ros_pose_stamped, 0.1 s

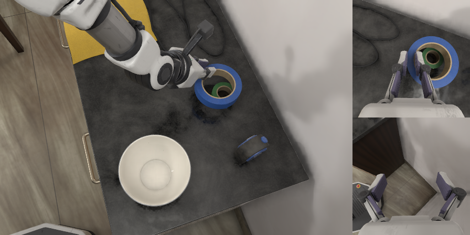R 615 -318 202, 51 54 -67, 75 -66 4, 96. L 706 392 76, 68 25 -69, 34 -94 0, 15. Camera 500 63 644, 16 37 -92, 95 -32 3
right_pose: {position: {x: 0.6153, y: -0.3176, z: 0.2020}, orientation: {x: -0.830, y: -0.382, z: -0.376, w: 0.152}}
right_gripper: {position: 0.0960}
left_pose: {position: {x: 0.7060, y: 0.3924, z: 0.0758}, orientation: {x: -0.905, y: -0.160, z: -0.389, w: 0.070}}
left_gripper: {position: 0.0154}

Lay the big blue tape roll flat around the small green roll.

right_pose: {position: {x: 0.6152, y: -0.3177, z: 0.2021}, orientation: {x: -0.830, y: -0.382, z: -0.377, w: 0.152}}
left_pose: {position: {x: 0.7249, y: 0.3856, z: 0.0698}, orientation: {x: -0.904, y: -0.160, z: -0.391, w: 0.068}}
left_gripper: {position: 0.0004}
